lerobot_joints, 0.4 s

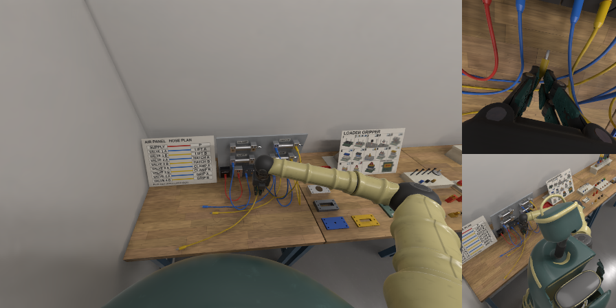R joints 69 43 92 118 -115 -85 73, 627 -92 92, 11 0 -99, 5 -100 0, 12. Torso joints 758. Head 6 43. Camera 133 7 811, 73 7 -68, 10 -100 0
{"j1.pos": 69.2, "j2.pos": 42.7, "j3.pos": 92.1, "j4.pos": 118.2, "j5.pos": -115.2, "j6.pos": -85.0, "j7.pos": 73.2, "grip.pos": 10, "t1.pos": 757.6, "pan.pos": 5.6, "tilt.pos": 43.0}

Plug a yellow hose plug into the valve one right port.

{"j1.pos": 70.1, "j2.pos": 39.1, "j3.pos": 92.1, "j4.pos": 109.9, "j5.pos": -114.4, "j6.pos": -82.2, "j7.pos": 62.2, "grip.pos": 0, "t1.pos": 759.5, "pan.pos": 5.5, "tilt.pos": 42.9}
